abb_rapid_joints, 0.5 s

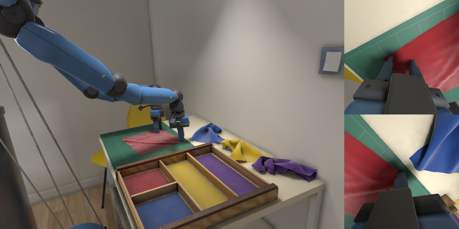R joints -17 43 33 -2 -71 -42, 653 -44 807, 10 0 -99, 86 -51 9, 0. L joints -7 29 59 1 -89 -29, 599 151 807, -1 -2 -100, -58 -81 2, 45. Torso joints 712. Base. Camera 195 -1021 1286, 37 88 -31, 91 -41 -7
T_ROB_R: MoveAbsJ [-17.3,43.3,33.5,-1.9,-71.1,-41.7], vmax, fine, tool0;
T_ROB_R: g_MoveTo 0.0;
T_ROB_L: MoveAbsJ [-6.5,29.1,58.9,1.2,-88.5,-29.1], vmax, fine, tool0;
T_ROB_L: g_MoveTo 45.3;
Set_torso [712.1];
Set_base [0.0,0.0,0.0];

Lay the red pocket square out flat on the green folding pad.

T_ROB_R: MoveAbsJ [-17.2,45.7,28.5,-1.9,-68.5,-41.7], vmax, fine, tool0;
T_ROB_L: MoveAbsJ [-5.9,29.1,58.7,1.3,-88.4,-29.7], vmax, fine, tool0;
T_ROB_L: g_MoveTo 45.5;
Set_base [0.1,0.2,0.0];
